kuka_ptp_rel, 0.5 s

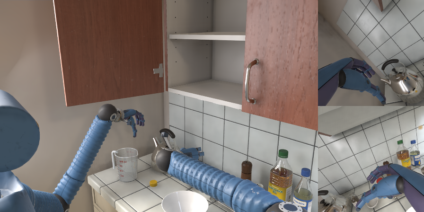R joints 90 14 -92 104 -163 73 -19, 759 257 234, 50 76 -41, 84 -54 2, 66, tips 15 1 143, 24 82 142, 6 82 142, -9 31 70. L joints 34 38 10 117 20 -88 22, 719 567 270, 47 12 -87, -81 -34 -48, 62, tips 15 -3 143, 23 -80 143, 6 -80 142, -10 -81 137. Torso joints 406. Camera -31 -595 783, 59 76 -27, 79 -62 -3

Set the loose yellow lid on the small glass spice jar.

R: PTP_REL {A1 2.20, A2 -6.93, A3 -9.65, A4 -12.83, A5 -0.91, A6 -10.12, A7 7.30}
L: PTP_REL {A1 -1.02, A2 -1.89, A3 -6.61, A4 -0.65, A5 3.41, A6 -7.24, A7 -1.60}
L: GRIP(61.7)
SET_torso({t1 -5.1})
